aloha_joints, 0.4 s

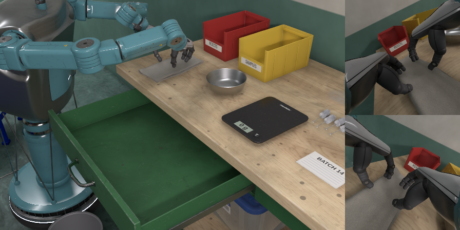R joints 108 10 -83 45 121 -65 -25, 653 17 192, -23 24 -94, 49 86 10, 44, tips 15 17 124, 21 76 125, 4 76 125. L joints 97 18 -71 107 38 -114 115, 592 60 190, 28 -19 -94, -76 -64 -9, 44, tips 15 -17 124, 21 -77 126, 4 -76 125. Torso joints 163. Camera 928 -1336 846, -19 82 -55, 98 20 -4
[1.693, 0.308, -1.246, 1.869, 0.657, -1.988, 2.009, 0.46, 0.015, -0.017, 0.124, 0.021, -0.077, 0.126, 0.004, -0.076, 0.125, 1.890, 0.170, -1.454, 0.791, 2.118, -1.142, -0.435, 0.46, 0.015, 0.017, 0.124, 0.021, 0.076, 0.125, 0.004, 0.076, 0.125, 0.163]

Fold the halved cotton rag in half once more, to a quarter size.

[1.655, 0.317, -1.270, 1.879, 0.622, -1.965, 2.024, 0.46, 0.015, -0.017, 0.124, 0.021, -0.077, 0.125, 0.004, -0.076, 0.125, 1.850, 0.175, -1.451, 0.799, 2.101, -1.117, -0.452, 0.46, 0.015, 0.017, 0.124, 0.021, 0.076, 0.125, 0.004, 0.076, 0.125, 0.163]
